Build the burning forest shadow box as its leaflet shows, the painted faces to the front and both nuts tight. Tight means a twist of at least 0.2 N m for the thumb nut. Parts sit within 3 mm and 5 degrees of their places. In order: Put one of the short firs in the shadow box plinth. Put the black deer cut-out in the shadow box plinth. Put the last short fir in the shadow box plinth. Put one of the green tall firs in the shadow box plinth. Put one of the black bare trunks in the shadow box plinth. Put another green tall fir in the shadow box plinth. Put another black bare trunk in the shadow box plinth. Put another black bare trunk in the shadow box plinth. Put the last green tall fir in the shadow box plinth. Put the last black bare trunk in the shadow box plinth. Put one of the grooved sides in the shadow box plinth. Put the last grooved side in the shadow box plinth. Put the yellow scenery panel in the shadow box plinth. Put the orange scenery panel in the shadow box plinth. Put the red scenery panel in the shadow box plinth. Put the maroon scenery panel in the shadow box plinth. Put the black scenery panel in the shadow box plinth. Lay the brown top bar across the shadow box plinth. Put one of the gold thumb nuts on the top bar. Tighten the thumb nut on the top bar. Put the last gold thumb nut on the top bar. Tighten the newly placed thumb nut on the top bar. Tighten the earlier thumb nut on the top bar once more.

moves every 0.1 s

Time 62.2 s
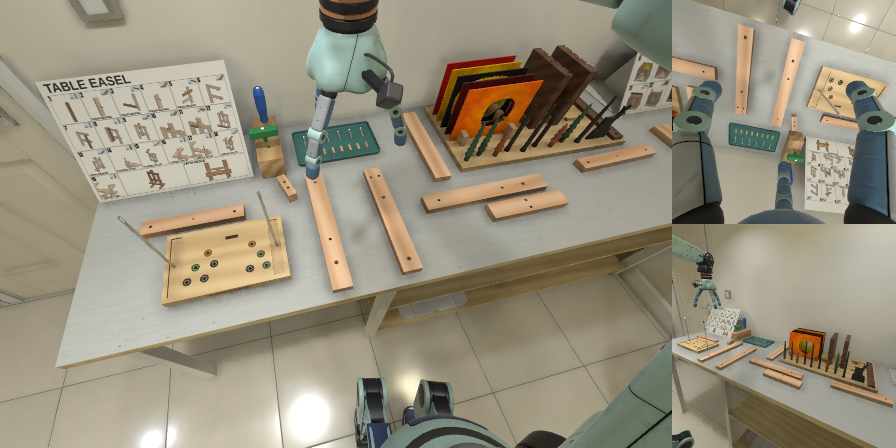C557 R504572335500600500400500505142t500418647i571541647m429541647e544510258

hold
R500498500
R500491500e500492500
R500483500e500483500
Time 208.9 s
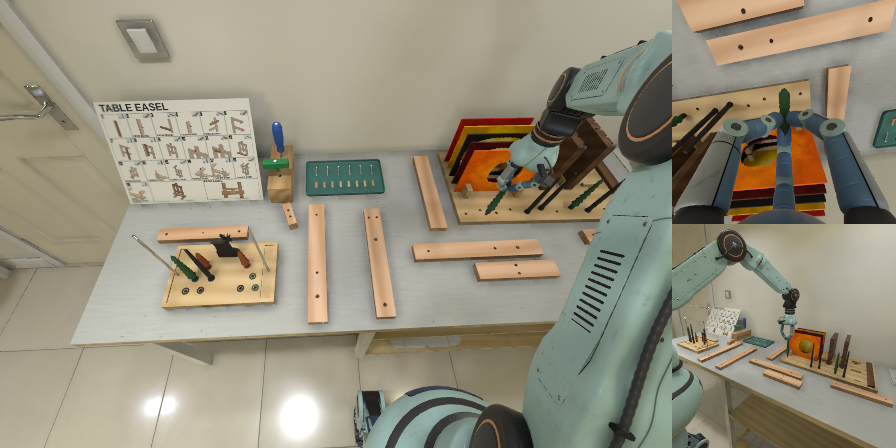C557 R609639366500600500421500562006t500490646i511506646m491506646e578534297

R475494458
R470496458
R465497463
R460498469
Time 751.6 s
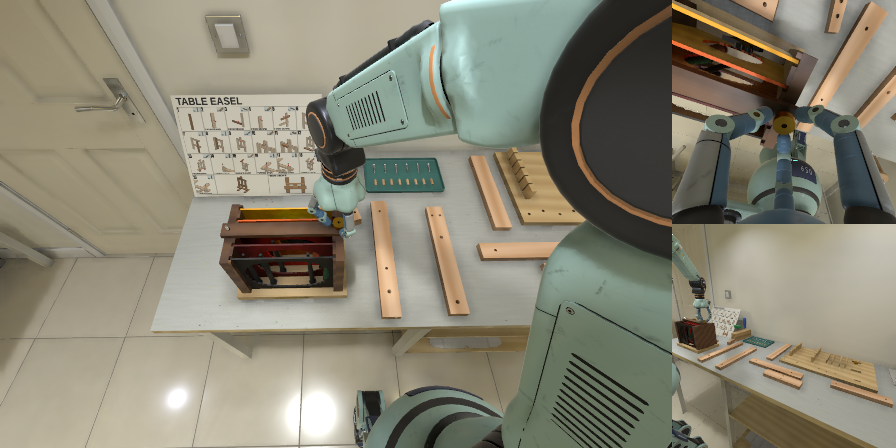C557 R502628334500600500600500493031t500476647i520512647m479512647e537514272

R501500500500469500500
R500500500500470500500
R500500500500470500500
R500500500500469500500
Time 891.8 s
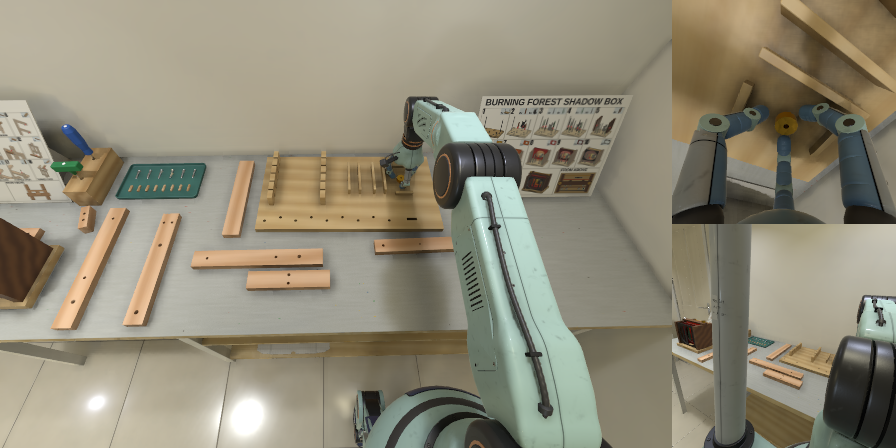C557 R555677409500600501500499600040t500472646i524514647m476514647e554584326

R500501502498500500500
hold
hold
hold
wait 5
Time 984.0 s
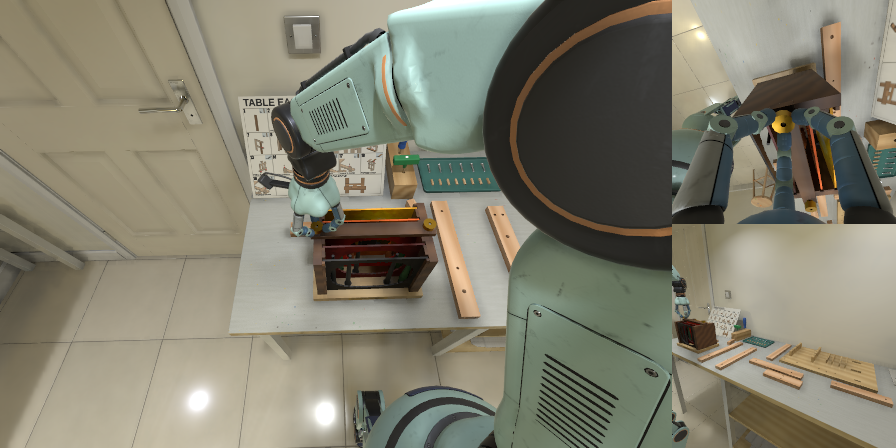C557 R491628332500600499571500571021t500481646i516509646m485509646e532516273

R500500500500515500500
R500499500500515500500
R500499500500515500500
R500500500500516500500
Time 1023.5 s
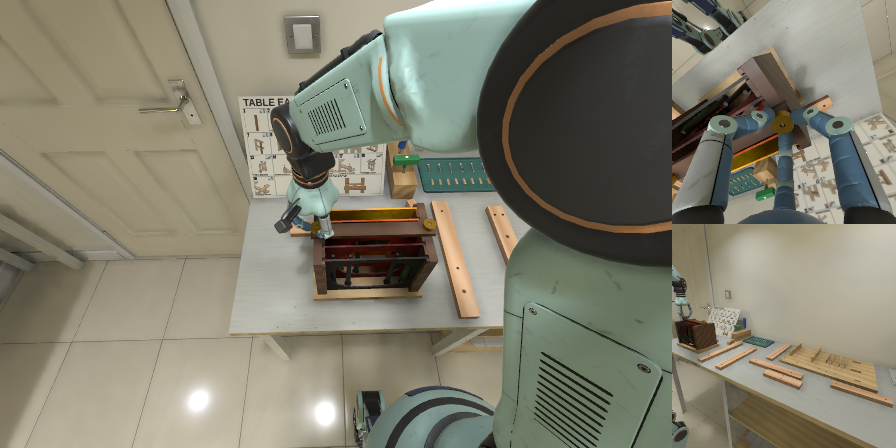C557 R490628332500600499450501587021t500480647i515508646m486510646e532516274

Ri491498497m504489496
R500500499500501500500
Rt500506498i493499498m504491497
Rt500503499i497499499m502496499
Rt500499500i501500500m499500500
Rt500497500i503501500m498501500
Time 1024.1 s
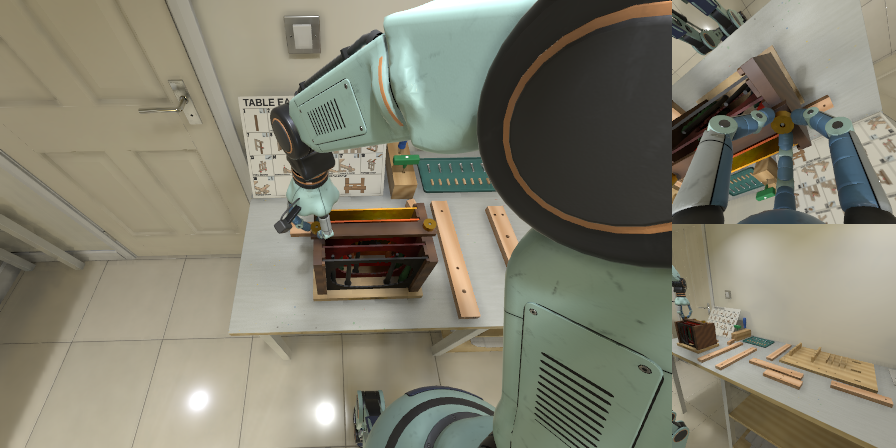C557 R490628332500600499451501587021t500479647i515509647m486511646e532516274

Rt500495500i504502500m496502500
hold
Rt500498500m497501500
Ri503502500m497500500
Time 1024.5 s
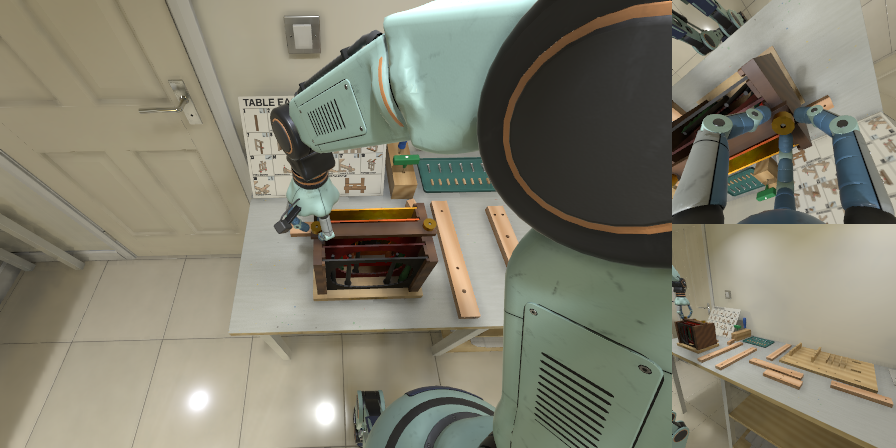C557 R490628332500600499451501587031t500475647i519511647m482513647e532516274

Rm497500500
hold
Rm498500500
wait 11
Rt500498500i503502500m497501500
hold
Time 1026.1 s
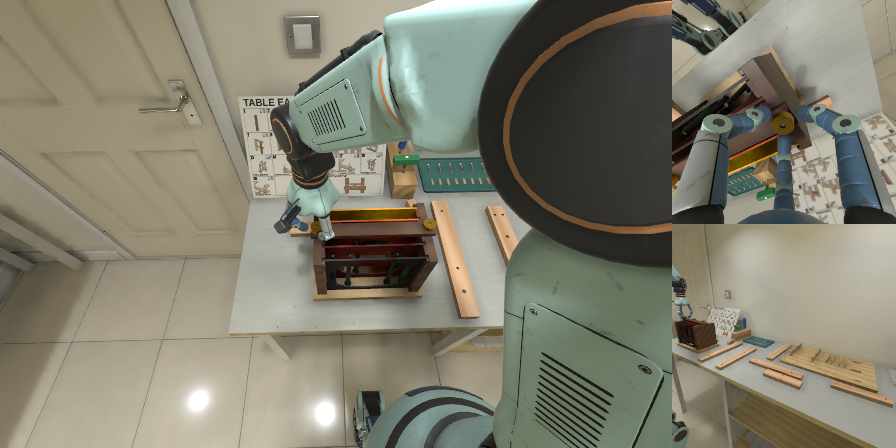C557 R490628332500600499451501587035t500474647i522512647m478513647e532516274

Rt500498500
R500499501
Rt500505500i495497500m504497500
R500500500i495497500
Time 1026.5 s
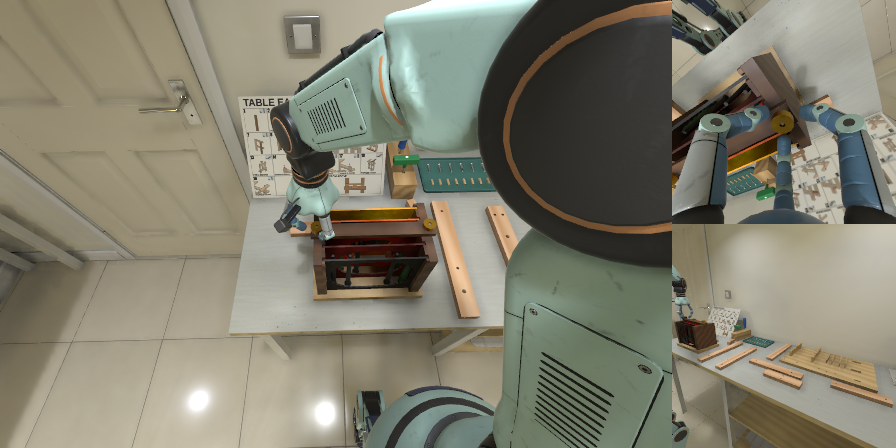C557 R490628332500600499451501587038t500473647i524514647m476514647e532516274

Rt500505500m504497500
Rt500505500i495497500m505498500
Rt500505500i495497500m505498500
Rt500501500i495497500m505498500
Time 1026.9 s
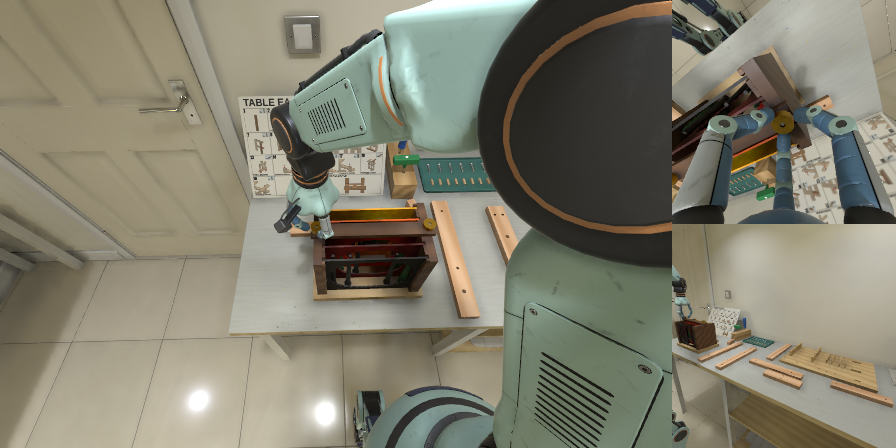C557 R490628332500600499451501587025t500479647i517510647m482511647e532516274

Ri495497500m505497500
Rt500504499i497499499m502498499
Rt500511495i490494494m510494494
Rt500518492i482490489m518490489
Rt500520490i479488486m521488486
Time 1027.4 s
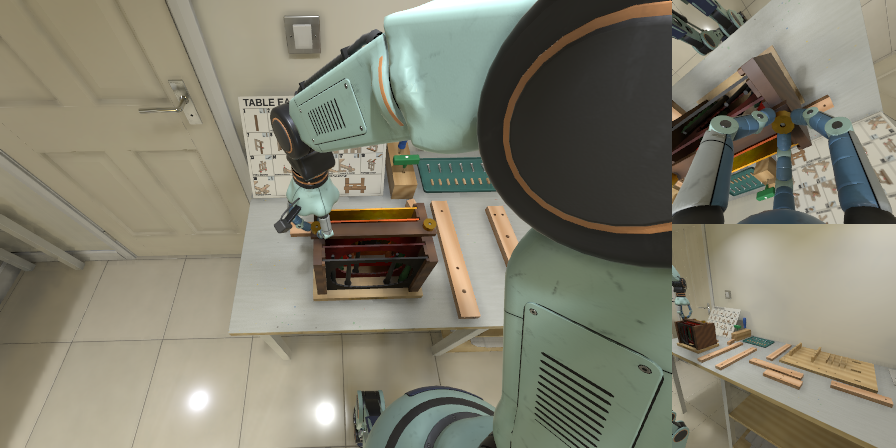C557 R490628332500600499451501587020t500481647i515508646m485510646e532516274

hold
Rt500518491m520487488
Rm519487488
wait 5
R500499500500503500500
R500498500500506500500
R500498500500507500500
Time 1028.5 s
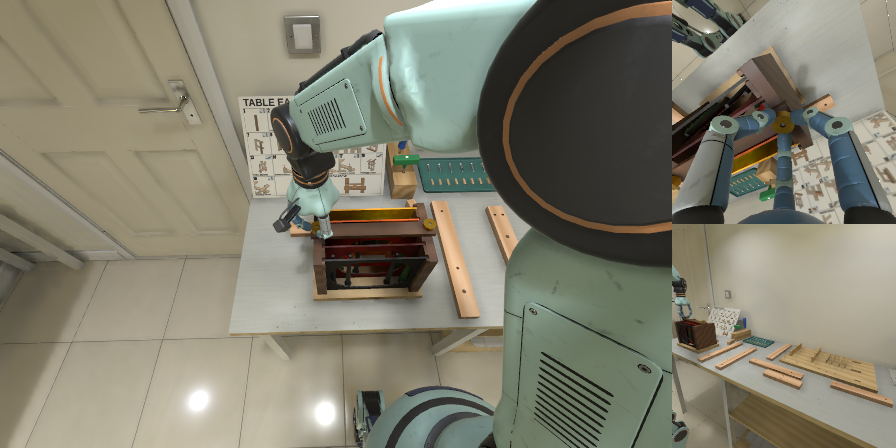C557 R491628332500600499454501589020t500481647i515508646m485510646e532516274

R499498500500507500500
R500498500500507500500
R500498500500506500500m518485488
R499498500501507500500
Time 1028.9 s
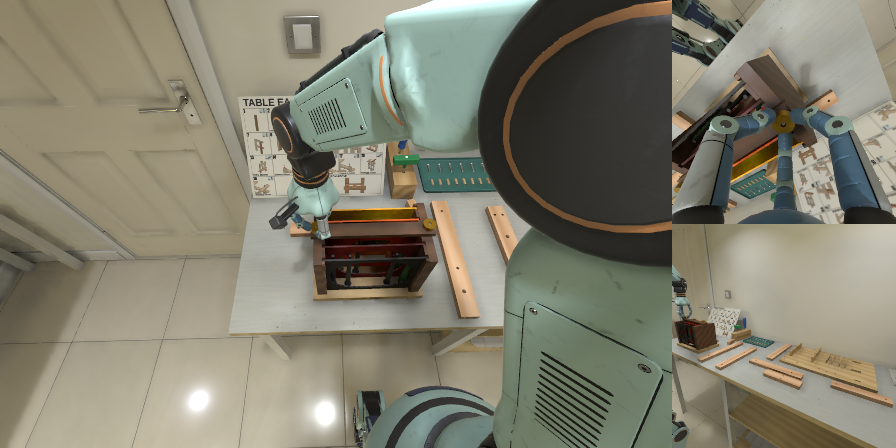C557 R491628332500600498463502593020t500481647i516507646m486510646e532516274

R499498500501507500500
R499498500500507500500
R499498500500507500500
R499498500500507500500
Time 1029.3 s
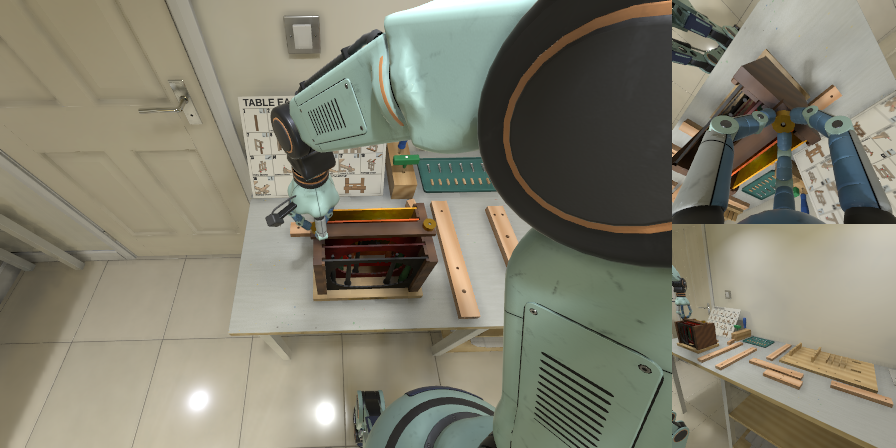C557 R491628332500600499472501596020t500481647i516507646m486509646e532516274

R499498500500507500500
R499499500500507500500i477490487m517486489
R499499500500507501500
R498498500500508501500
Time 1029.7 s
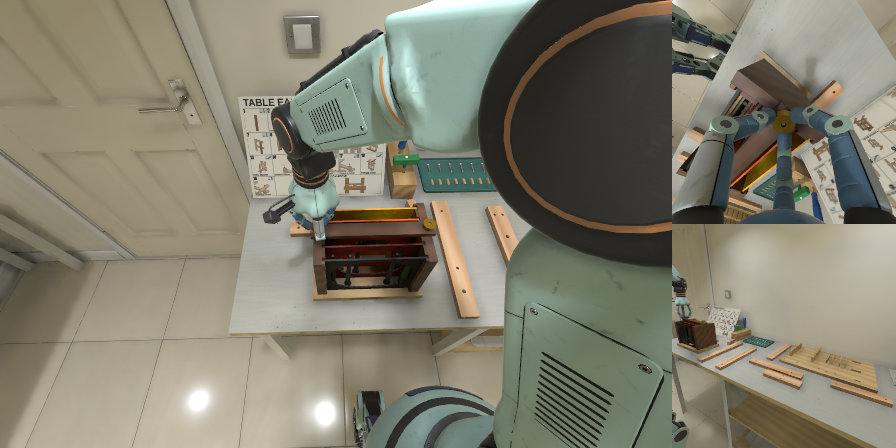C557 R491628332500600499481501598020t500481647i516507646m486509646e532516274

R498498500500508500500i476491486m516486489
R498498500501507500500
R499499501501507500500
R500499501500507500500i478493487m519484487
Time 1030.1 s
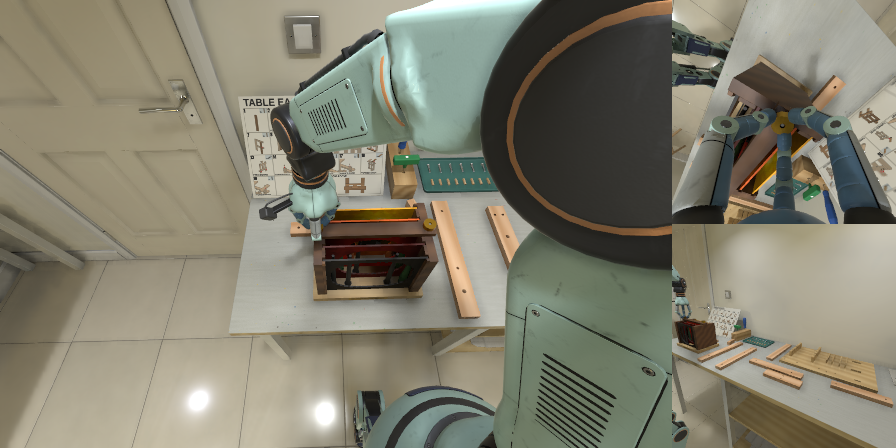C557 R490628332500600499491501600019t500481646i515505646m484510646e532516274

R500498501500507500500
R500498500500506500500i478495487
R500499500500506500500
R501499500500507500500i478496488m518482487
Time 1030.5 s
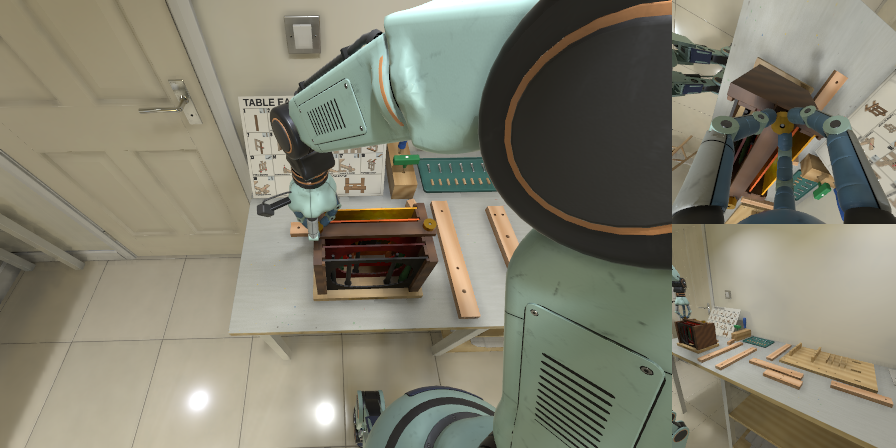C557 R490628332500600499501501600019t500482646i515505646m485510646e532516274

R501498500500507500500
R501498500500507501500i477497488m517481487
R501498500500507501500
R501498500500507500500i476498488m516480487
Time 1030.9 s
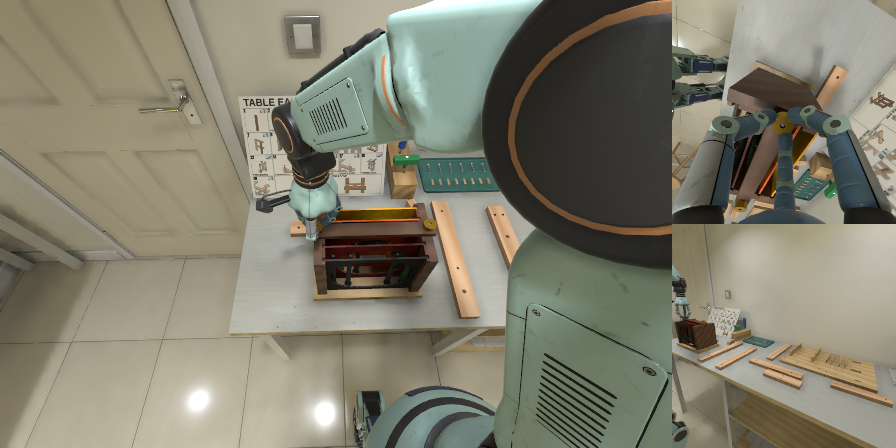C557 R491628332499600499512501599019t500482646i515504646m485511646e532516274

R501499501500507500500
R501499500500506500500i475499487m516479486
R501498500500504500500
R501498500500503500500
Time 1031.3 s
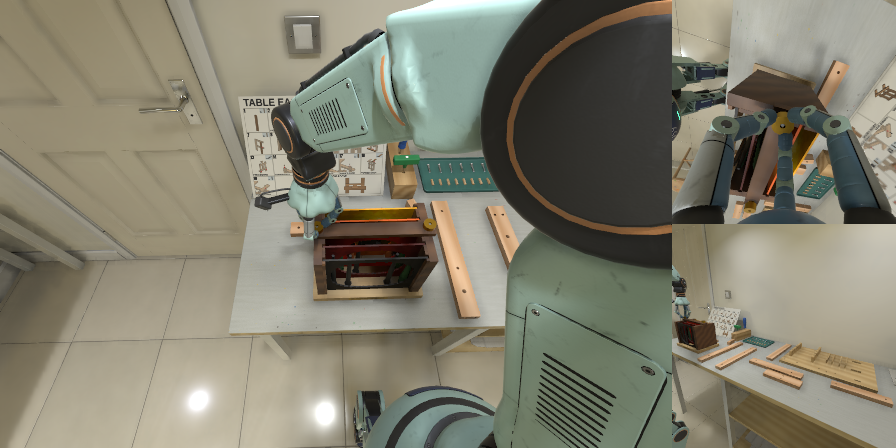C557 R491628332500600499519501598019t500482646i515505646m485511646e532516274

hold
R501499500500503500500i475500487m516479487
R501499500500503500500
R501498500500503500500i474501487m515478487
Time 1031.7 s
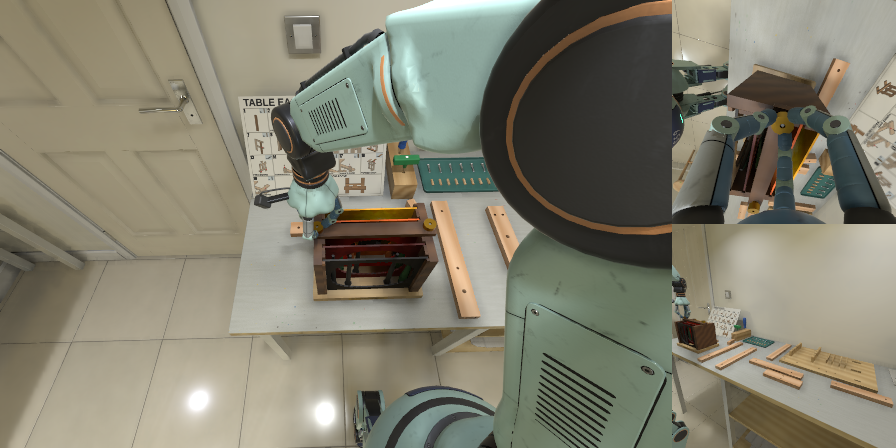C557 R491628332500600499523501597019t500482646i515505646m485510646e532516274

R501499500500503500500
hold
R501499500500503500500
hold
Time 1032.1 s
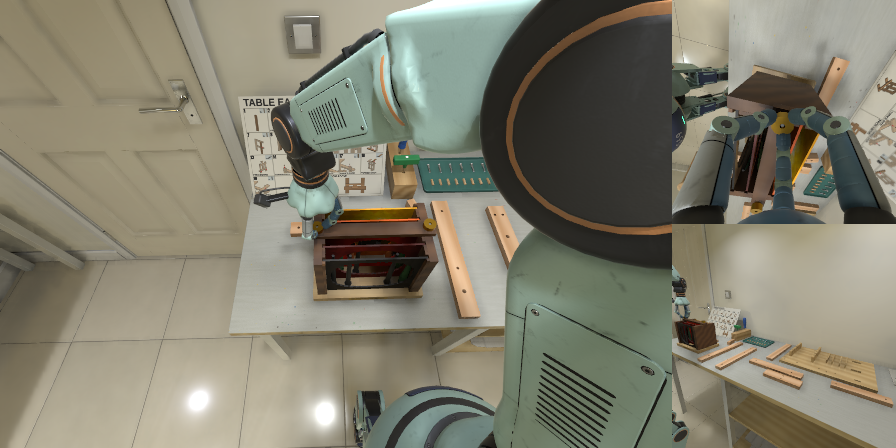C557 R490628332500600499525501597019t500482646i514506646m483509646e532516274

R501499500500503500500i475501487m517480486
R501499500500503500500
R501499500500503500500
R501499500500503500500
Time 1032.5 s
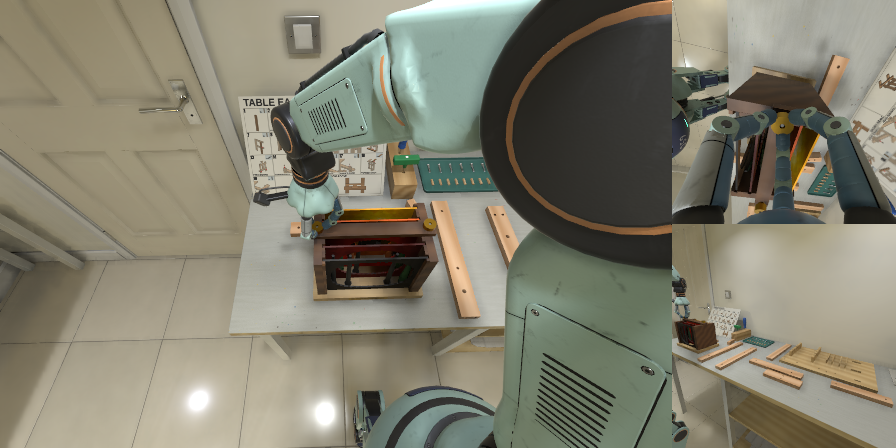C557 R490628332500600499529501596019t500482646i514507646m483508646e532516274

R501499500500503500500
R501499500500503500500
R501499500500503500500
R501499500500503500500
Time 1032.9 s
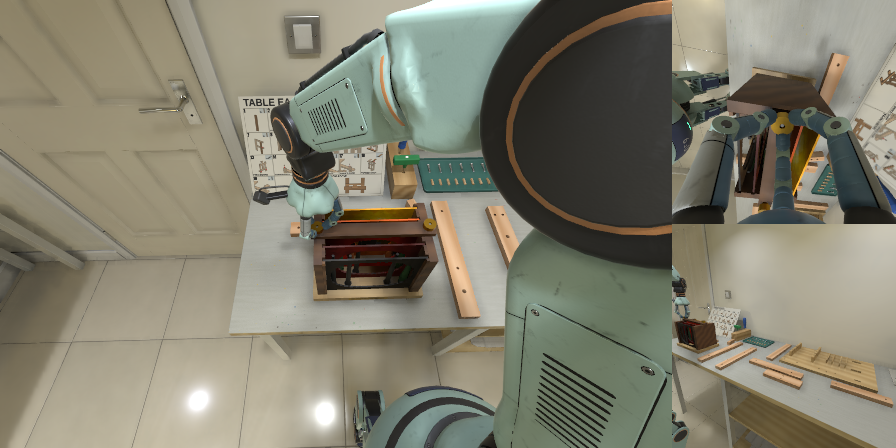C557 R490628332500600499532501595019t500482646i514507646m483508647e532516274

R501499499500503500500t500516492i475501488m519481486
R501499499500503500500
R501499500500503500500
R501499500500503500500
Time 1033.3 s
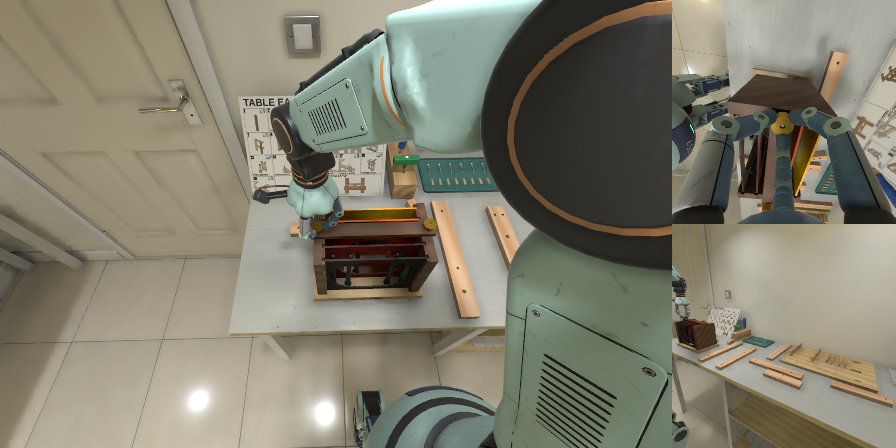C557 R490628332500600499535501594019t500482646i514507646m483509647e532516274

R501499500500503500500
R501499500500503500500
R501499500500503500500
R501499500500503500500
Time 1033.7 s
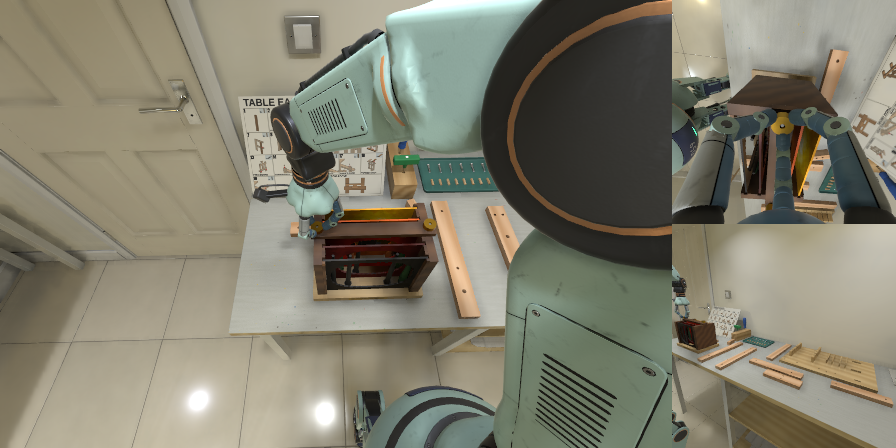C557 R490628332500600499538501592019t500482646i514507646m483509647e532516274

R501500500500503500500
R501500500500503500500
R501500500500503500500
R501500500500503500500
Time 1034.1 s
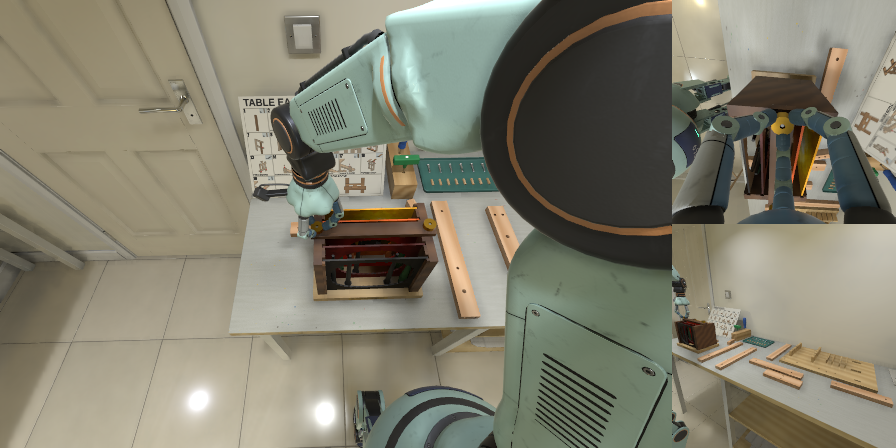C557 R490628332500600500541501591019t500482646i514507646m483509647e532516274

R501500500500503500500
R501500500500503500500
R501500499500503500500
R501500499500503500500
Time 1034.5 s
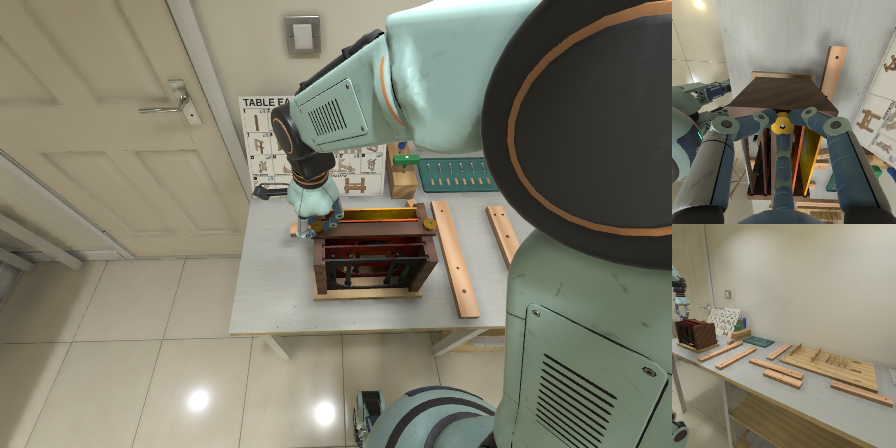C557 R490628332500600500544500590019t500482646i514507646m483509647e532516274

R501500500500503500500
R501500500500504500500
R501500500500504500500t500515493i476501488m519481485
R501500500500503500500
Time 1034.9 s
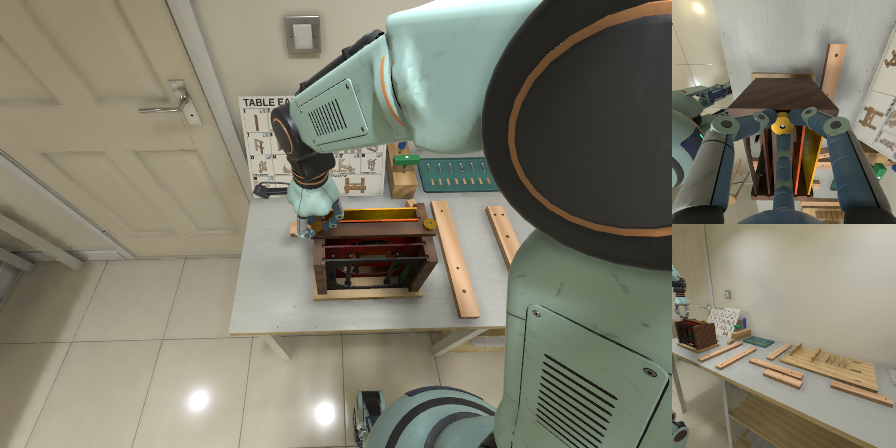C557 R490628332500600500547500588019t500482646i514507646m483509647e532516274

R501500500500503500500
R501500500500503500500
R501500500500504500500
R501499500500505500500
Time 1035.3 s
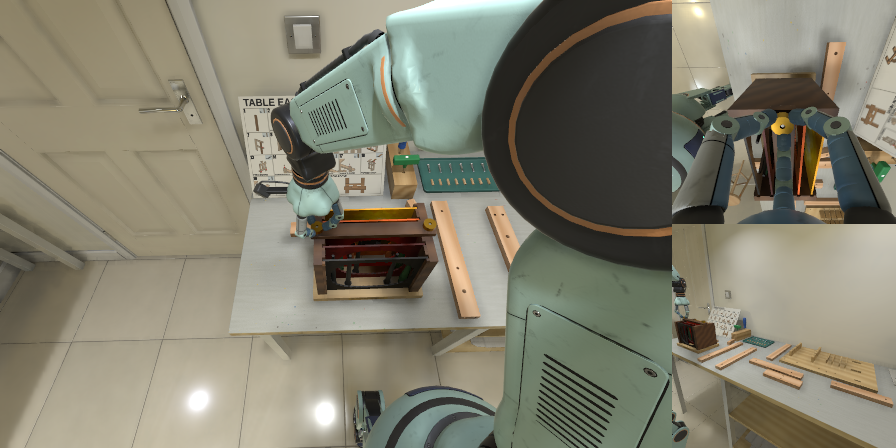C557 R490628332500600500550500587019t500482646i514507646m483510646e532516274

R501499500500507500500
R501499500500507500500
R500499499500508500500t500516492i479497489m520480484
R500499500500508500500i488489492
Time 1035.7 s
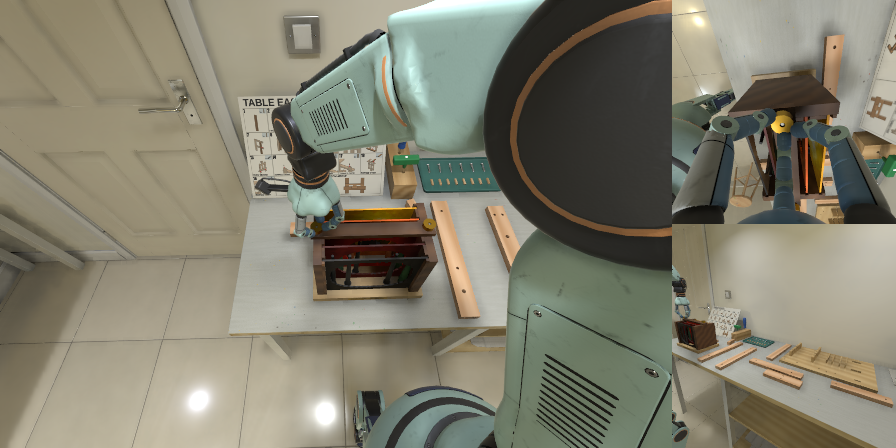C557 R491628332500600500558500581019t500481647i498516640m485509646e532516273

R499500500500507500500t499518492i503487500m517480486
R498500500500507500500t499518491i507487502
R498500500500507500500t499519491i508486502m517481485
R497500500500507500500t499519491i508485502
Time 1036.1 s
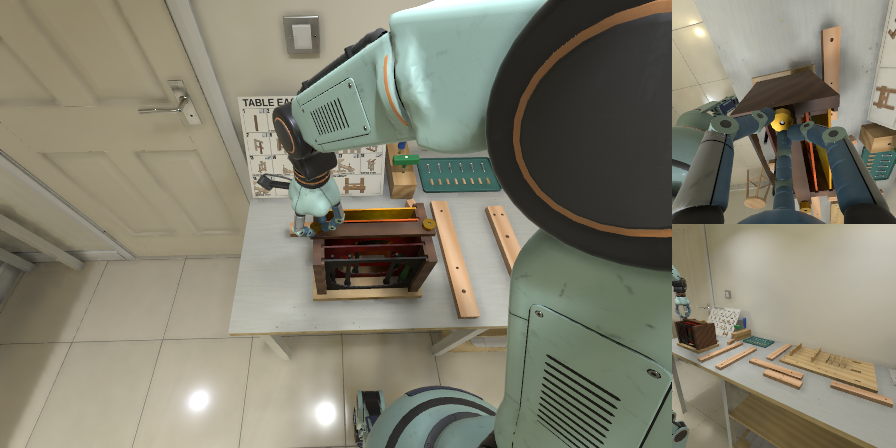C557 R491628332500600500565500576018t500480647i498514640m487508645e532516273

R497500500500507501500t499520490i509484502m516482486
R496501501500507501500t499520490i510483502
R496501501500507500500t499520489i511482501
R495501501500507500500t498521489i510481501
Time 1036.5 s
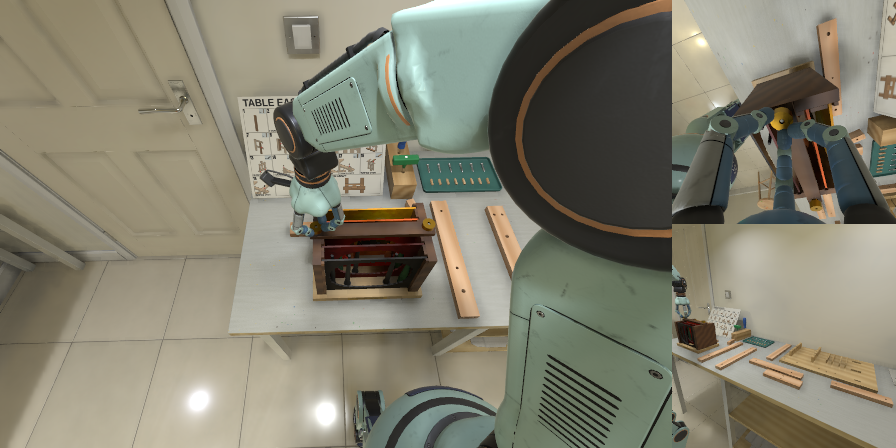C557 R491628332500600500573500568017t500479647i500514641m488508645e532516273

R495502501500507501500t498521489m514483487
R495502501500505501500t498522489i509481500
R494502501500504501500t498522489i508480500m513484488
Rt498522489i507480499m513487490
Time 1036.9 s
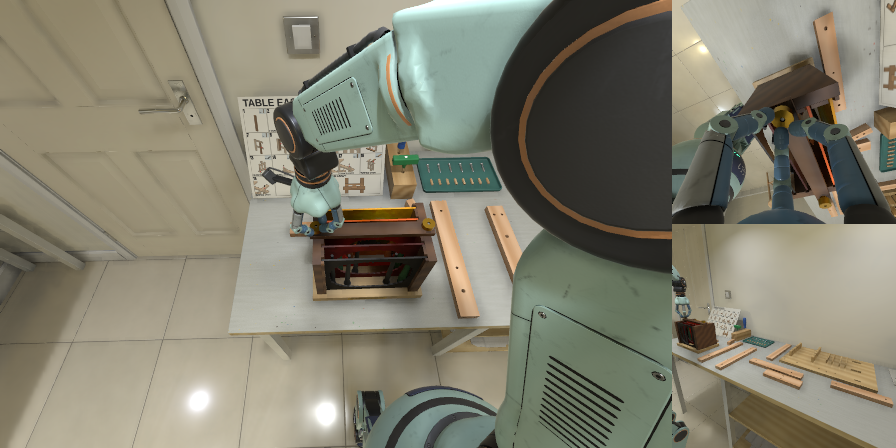C557 R491627332500600500578500563015t500479647i503514642m489503642e532516273

R494503502500502501500t500520490i492483492m515495492
R494503503500503501500
R494503503500503501500
R494503503500504501500
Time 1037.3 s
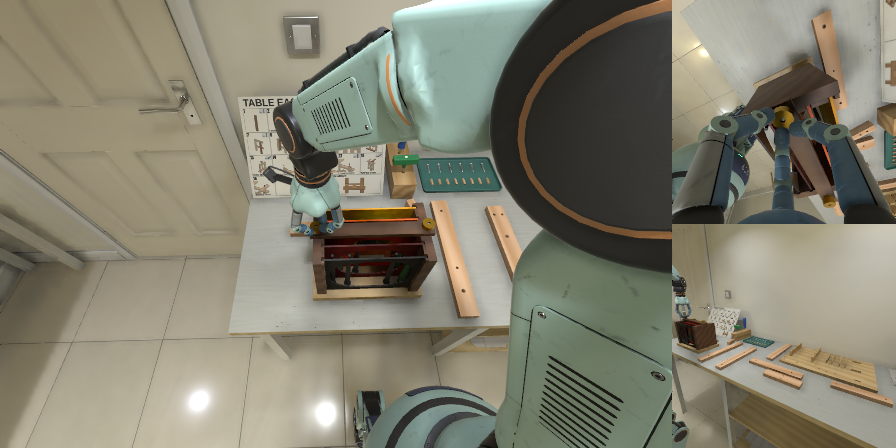C557 R491627332500600500580500560015t500479647i502514642m489504642e532516274

R494503503500505501500
R494503503500504501500
hold
hold
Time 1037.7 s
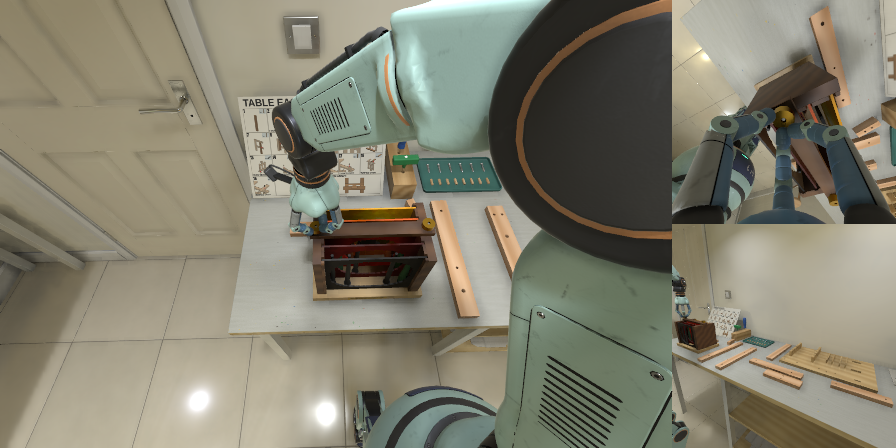C557 R491627332500600499583500556014t500480647i500513640m489505642e532516274

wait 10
R498501501500500500500
hold
hold
hold
R499500501500500500500
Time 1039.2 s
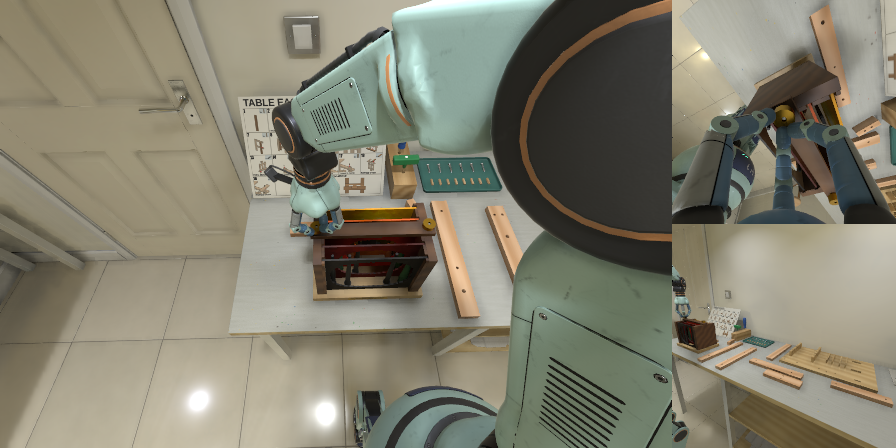C557 R492627331501600499583500556013t500480647i500513641m491505642e532516273

hold
R499501501
hold
hold
R500500501500500500500i494485493m512494493
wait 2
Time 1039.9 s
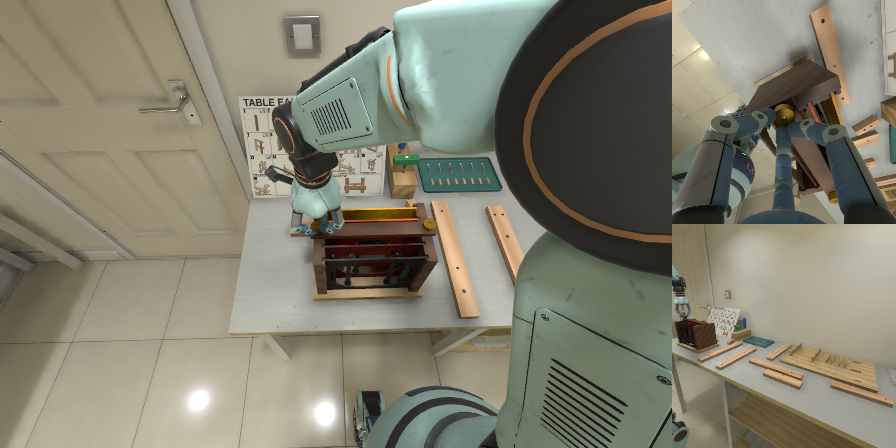C557 R492627331501600499583499556011t500481647i501512641m492504642e533515273

hold
R498501501t500512495i494493496m508496496
R496502503500500501500t500503499i499498499m502499499
R494503505501501502500t500498500i501501500m499501500
R495504505501501502500t500496500i504501500m497501500
R496504503t500493500i511503502m495503501
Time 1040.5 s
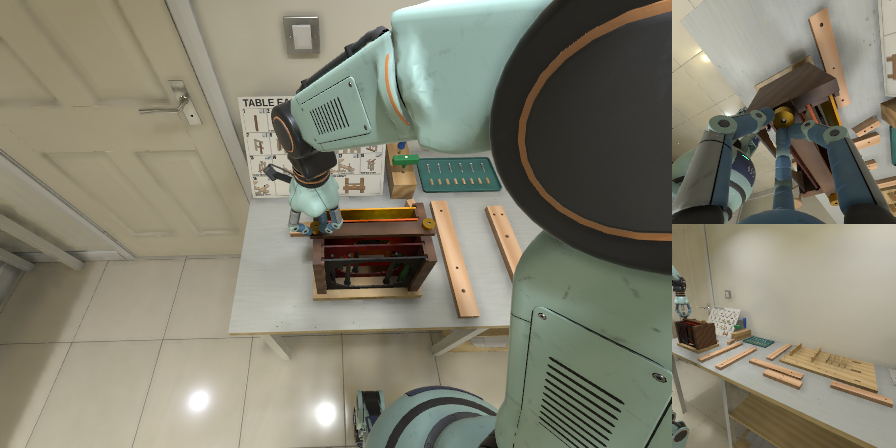C557 R491627332500600500584500555018t500478647i500515640m488506643e532516273

Rt500493499i517505504m491506502
Rt500496500i524501506m489509504
Rt500499500i515498504m488510505
Rt500501500i508496502
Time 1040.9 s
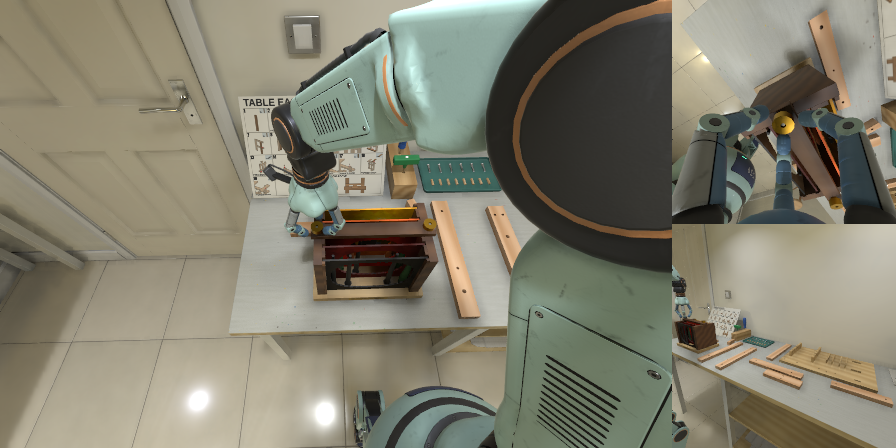C557 R491628332500600500584500555038t500472647i521516646m477513646e532516273

R500500500m499501501
Rt500501500m502498500
hold
hold
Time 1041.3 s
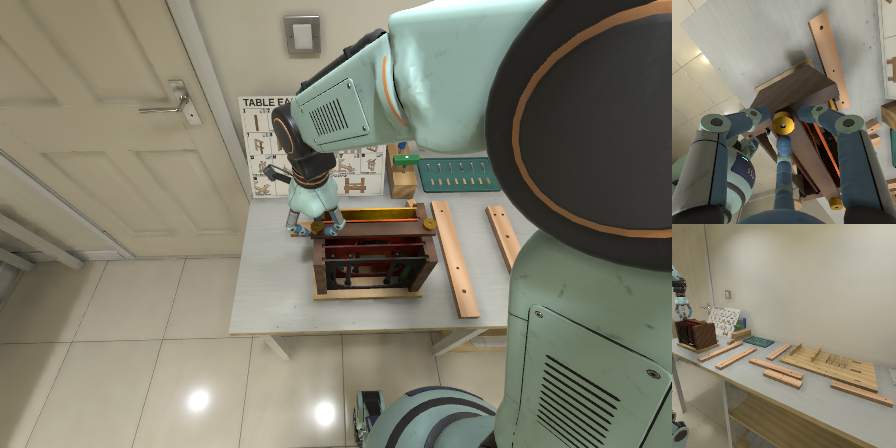C557 R491628332499600500583500555038t500473647i523514646m476514647e532516273

hold
hold
hold
R500501500
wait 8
R500500499
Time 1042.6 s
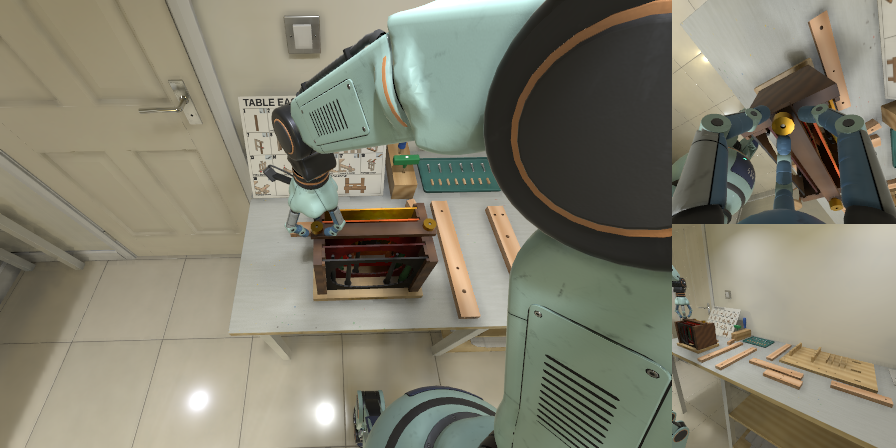C557 R491628332499600500583500555037t500473647i523514646m477513647e532516273

R501500498t500505500i497498501m505497500
hold
Rt500505500i497497500m505497500
Rt500505500i495497500m505497500
